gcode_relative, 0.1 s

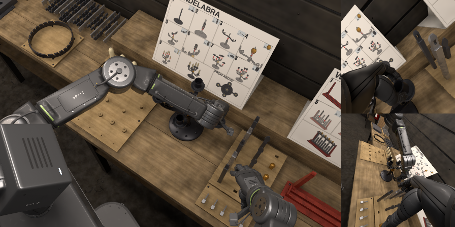R 471 -226 324, 0 0 -100, 44 90 0, 81, tips 13 -10 103, 18 89 104, 3 89 105, -11 90 102, -24 88 86. L 642 20 153, -1 1 -100, -93 -37 0, 23, tips 13 -21 104, 20 -57 105, 5 -57 105, -8 -34 55, -18 -33 49. Base. Camera 188 -290 1190, 28 37 -89, 80 -59 1

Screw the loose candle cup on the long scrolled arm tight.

T2 G91 G1 X-0.3 Y-0.6 Z0.1 A-0.1 B0.0 C-11.1 S7.2
T2 M100 (thumb) 0.4 -2.7 -1.7
T2 M100 (index) -0.1 2.2 -0.7
T2 M100 (middle) 0.1 2.5 -0.8
T2 M100 (little) 0.3 0.0 -1.0
